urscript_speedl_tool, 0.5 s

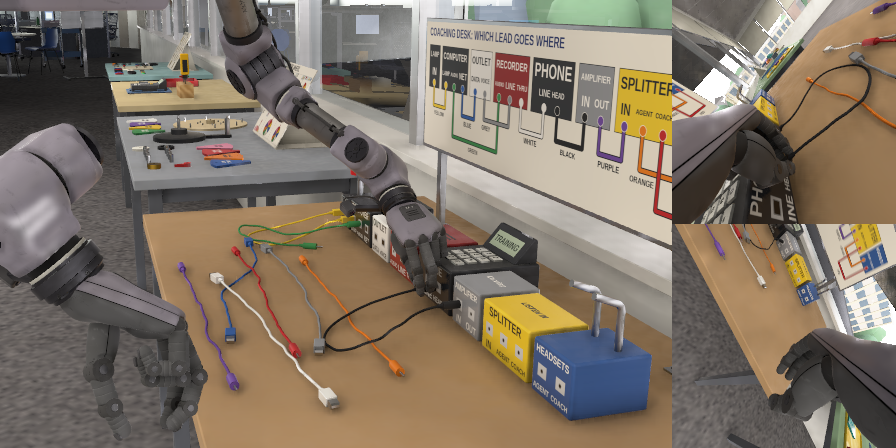R -170 362 681, 13 93 -34, 84 8 53, 29, tips 15 25 124, 22 69 125, 5 69 126, -11 40 67, -27 38 59. L 140 450 1295, 24 96 -16, -25 22 94, 6, tips 15 -37 124, 21 -57 125, 5 -58 125, -12 -43 56, -28 -40 51. Base. Camera 1291, 0 26 97, 100 0 0

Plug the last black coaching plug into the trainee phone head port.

speedl(in_tool([0.000, 0.000, 0.000, 0.00, 0.00, 0.00]), a=5) # right
rq_move(178) # right
set_thumb([0.000, 0.000, 0.000]) # right
set_index([0.000, 0.000, 0.000]) # right
set_middle([0.000, 0.000, 0.000]) # right
set_ring([0.000, 0.000, 0.000]) # right
set_little([0.000, 0.000, 0.000]) # right
speedl(in_tool([-0.030, 0.005, 0.003, 0.03, 0.04, 0.17]), a=5) # left
rq_move(255) # left
set_thumb([0.000, 0.000, 0.000]) # left
set_index([0.000, 0.000, 0.000]) # left
set_middle([0.000, 0.000, 0.000]) # left
set_ring([0.000, 0.000, 0.000]) # left
set_little([0.000, 0.000, 0.000]) # left
set_base([0.000, -0.001, -0.001])
